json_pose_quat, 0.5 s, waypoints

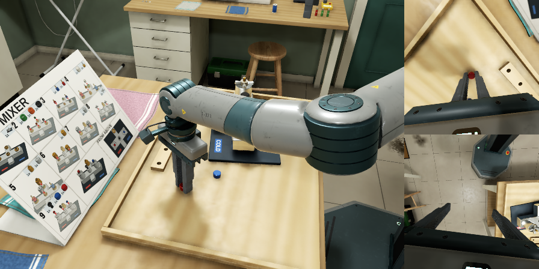R 476 -214 264, 0 0 -100, 0 100 0, 128. L 604 521 28, 0 0 -100, 91 -42 0, 20. Base. Camera 300 1063 687, 33 -71 -63, -91 -42 0
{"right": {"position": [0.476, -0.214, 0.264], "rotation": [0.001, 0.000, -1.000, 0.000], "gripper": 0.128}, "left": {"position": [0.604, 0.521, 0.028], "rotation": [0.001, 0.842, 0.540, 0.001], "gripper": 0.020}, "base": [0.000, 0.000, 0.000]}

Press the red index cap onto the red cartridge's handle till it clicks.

{"left": {"position": [0.603, 0.484, 0.085], "gripper": 0.014}}
